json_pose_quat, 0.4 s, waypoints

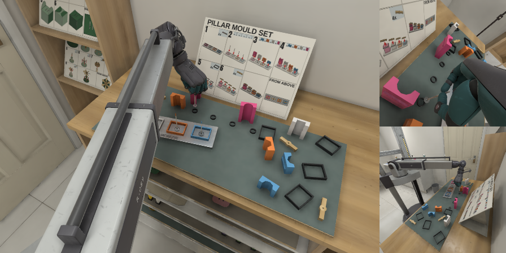R 667 396 111, -2 8 -100, 28 -96 -8, 0, tips 17 39 104, 20 52 102, 7 33 78, -8 30 70, -17 31 63. Base. Camera 158 -107 710, 46 49 -74, 70 -71 -3
{"arm": {"position": [0.667, 0.396, 0.111], "rotation": [0.042, -0.989, -0.142, 0.006], "gripper": 0.000, "thumb": [0.017, 0.039, 0.104], "index": [0.020, 0.052, 0.102], "middle": [0.007, 0.033, 0.078], "ring": [-0.008, 0.030, 0.070], "little": [-0.017, 0.031, 0.063]}, "base": [0.000, 0.000, 0.000]}

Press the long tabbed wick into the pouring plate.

{"arm": {"position": [0.651, 0.402, 0.113], "rotation": [0.046, -0.989, -0.143, 0.004], "thumb": [0.018, 0.041, 0.102], "index": [0.021, 0.050, 0.100], "middle": [0.007, 0.033, 0.080], "ring": [-0.008, 0.029, 0.069]}}
